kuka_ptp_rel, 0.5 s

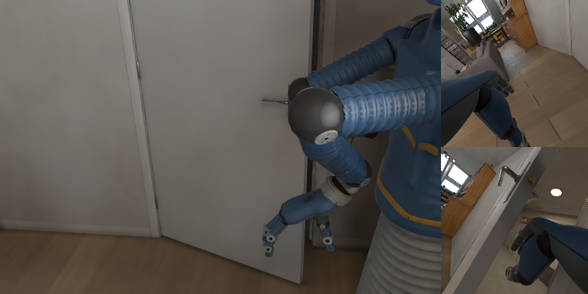R joints 70 -9 -28 124 43 103 58, 426 -583 795, 57 -37 -73, 58 -45 68, 53, tips 27 36 198, 37 114 200, 7 114 200, -22 115 194. L joints 100 31 30 139 14 74 -44, 448 202 798, 0 0 -100, -100 0 0, 154, tips 26 17 196, 37 -167 198, 7 -168 200, -22 -169 194. Torso joints 330. Camera 478 1333 1701, 16 -88 -45, -99 -15 -5

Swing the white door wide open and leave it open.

R: PTP_REL {A1 -6.47, A2 4.28, A3 -11.58, A4 -12.59, A5 -12.91, A6 4.43, A7 2.01}
R: GRIP(53.1)
